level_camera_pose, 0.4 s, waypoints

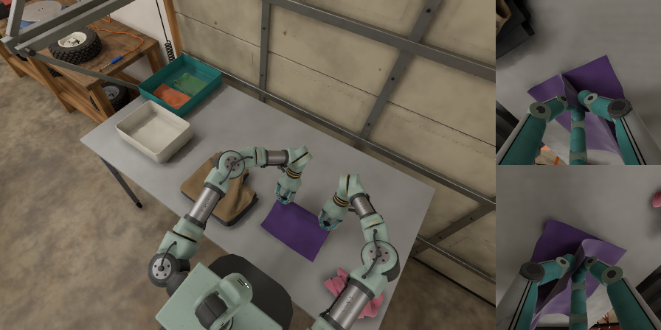R 309 1072 427, -19 95 -25, -56 -31 -77, 0, tips 0 -12 148, 4 2 149, -5 3 149. L 146 1072 547, -18 95 -25, 56 31 77, 0, tips 0 8 148, 1 -6 146, -8 -5 148. Base. Camera 1959, 0 83 56, 100 0 0
R577768357481595475444469423000t500500500i500500500m500500500 L537768387482595475556531577000t500500500i500500500m500500500 B500500500

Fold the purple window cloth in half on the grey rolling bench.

R578772358480594472445466424002t500512494i484491490m516491489 L538772388480594472555534576000t500487493i491510493m514509491
